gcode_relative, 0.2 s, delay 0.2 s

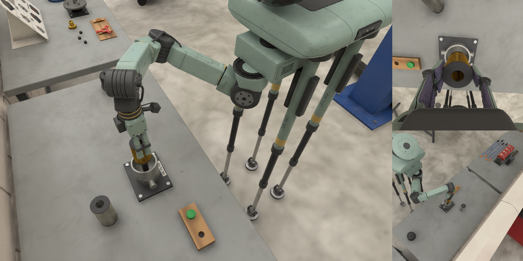R 678 11 1034, 0 0 -100, -3 -100 0, 57. Base. Camera 801 516 1688, -36 -53 -77, -83 55 0

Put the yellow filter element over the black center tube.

G91 G1 X0.2 Y0.1 Z-29.2 A0.0 B0.0 C0.0 S48.9
